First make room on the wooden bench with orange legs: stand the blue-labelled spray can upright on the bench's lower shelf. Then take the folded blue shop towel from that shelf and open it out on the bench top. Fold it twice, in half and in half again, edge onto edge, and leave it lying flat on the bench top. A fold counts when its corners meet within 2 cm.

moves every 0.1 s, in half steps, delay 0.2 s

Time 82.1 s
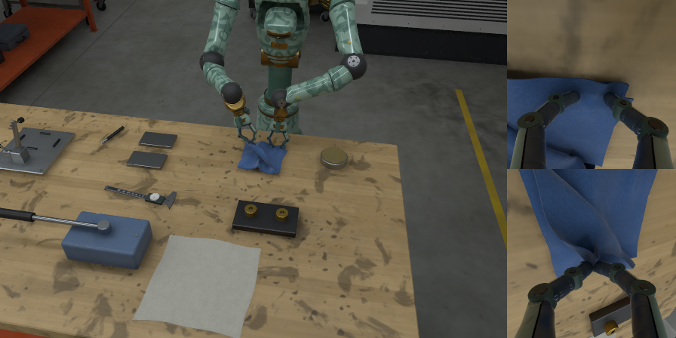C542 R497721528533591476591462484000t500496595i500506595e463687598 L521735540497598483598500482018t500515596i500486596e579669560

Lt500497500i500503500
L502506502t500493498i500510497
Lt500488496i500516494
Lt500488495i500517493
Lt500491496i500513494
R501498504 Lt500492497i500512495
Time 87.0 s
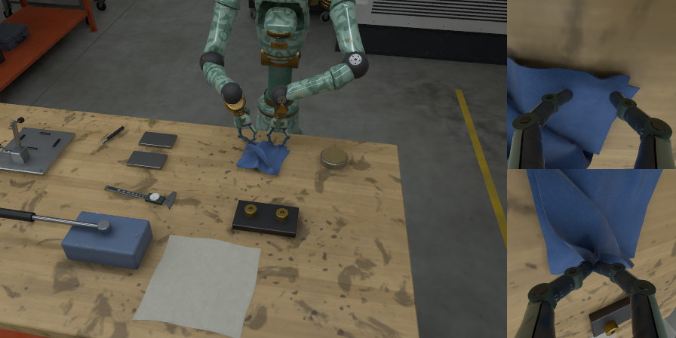C542 R498721528533591476591462484000t500496595i500506595e463687598 L521731540497598483599500483029t500520597i500480598e580667559

L498484511
hold
hold
hold
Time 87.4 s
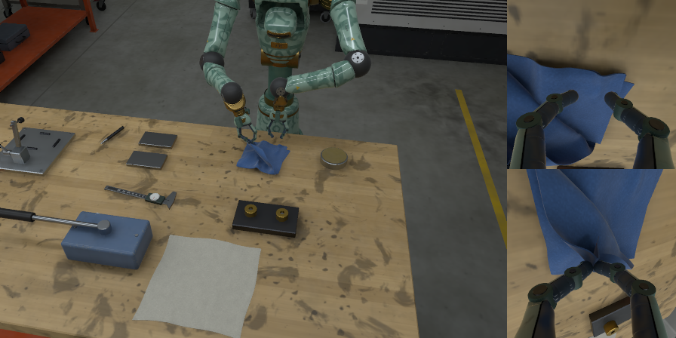C542 R498721528533591476591462484000t500496595i500506595e463687598 L520726543497598483599500483020t500516596i500485597e582666558

L500506498t500498499i500504499
L499512494t500493498i500510497
L498520490t500498499i500503499
L498524488t500494498i500509497
L498524490t500501501i500500501
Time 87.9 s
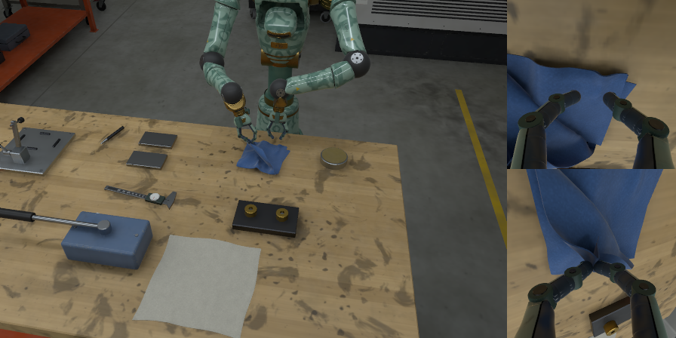C542 R498721528533591476591462484000t500496595i500506595e463687598 L520728542497598483599500483014t500513595i500488596e581666558

L499522492t500495499i500507498
L499518496t500503502i500495502
L500516500i500495502
L500512502
